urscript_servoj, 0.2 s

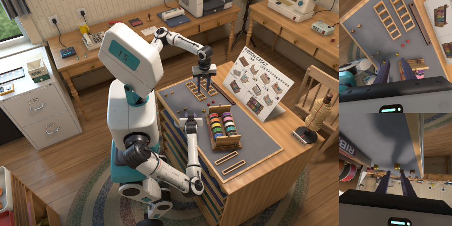R joints 45 17 -77 111 -134 41 3, 344 200 55, 12 86 -50, -99 14 0, 37. L joints 119 54 -107 107 108 -91 139, 430 258 195, 0 0 -100, 100 -3 0, 40. Torso joints 345. Base. Camera 174 -797 1212, 3 66 -75, 99 -11 -6
servoj([0.7886, 0.3025, -1.3470, 1.9319, -2.3451, 0.7192, 0.0611]) # right
rq_move(182) # right
servoj([2.0777, 0.9371, -1.8719, 1.8701, 1.8840, -1.5953, 2.4326]) # left
rq_move(175) # left
set_torso([0.345])
set_base([0.000, 0.000, 0.0000])

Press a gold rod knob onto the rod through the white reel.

servoj([0.7610, 0.3085, -1.3657, 1.8988, -2.3487, 0.6753, 0.0274]) # right
set_base([0.000, 0.000, -0.0003])
